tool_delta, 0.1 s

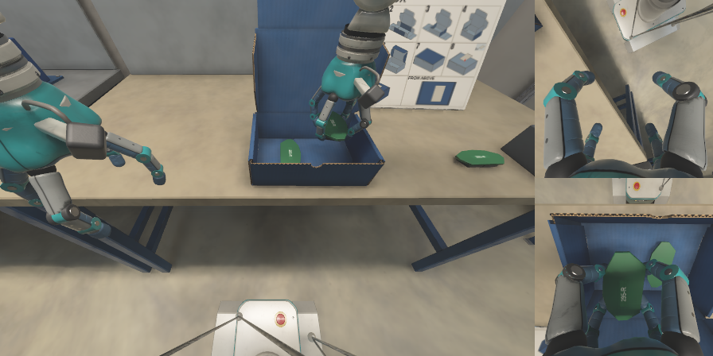R 133 216 314, 0 100 0, -71 0 70, 52, tips 0 -33 121, 33 0 122, 0 33 122, -34 0 122. L -204 187 136, 0 100 0, 34 0 -94, 101, tips 0 57 123, 57 0 123, 0 -57 123, -57 0 123. Base. Head 0 50. Camera 1111, 0 77 64, 100 0 0

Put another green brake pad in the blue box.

R496503529500500500485t500520492i469501485m500468485r533501485 L500499499500500500499t500501500i500500500m500500500r500500500 B500500500
